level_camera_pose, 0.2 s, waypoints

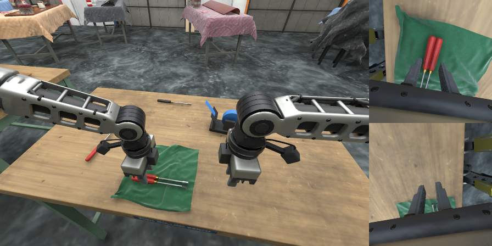R 122 376 203, 0 100 0, -9 0 -100, 22. L -116 436 246, 0 100 0, 16 0 99, 36. Base. Camera 1326, 0 68 73, 100 0 0
R530594301500600500491500400022 L471609311500600500516500599036 B500500500

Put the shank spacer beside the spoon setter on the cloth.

L468608312500600500510500600036
